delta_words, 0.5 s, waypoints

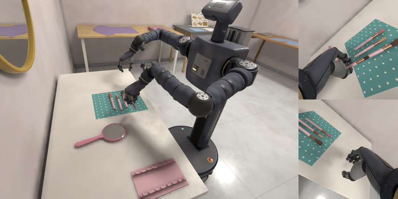R -132 482 1047, 2 100 -5, -91 0 -41, 39, tips 15 20 125, 21 74 125, 4 74 126, -12 75 122, -27 77 109. L -58 514 708, 0 100 0, 93 0 38, 7, tips 15 -34 124, 24 -55 125, 7 -56 125, -10 -42 56, -22 -42 51. Base. Camera 1382, 4 57 82, 100 -8 0

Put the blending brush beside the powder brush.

R right 0 open 1t499500500i500500500r500500500l500500500 L left 16 down 28 away 93 tipaway 0 close 7t502485495i498510496m499507496r500500500l501500501 B500500500
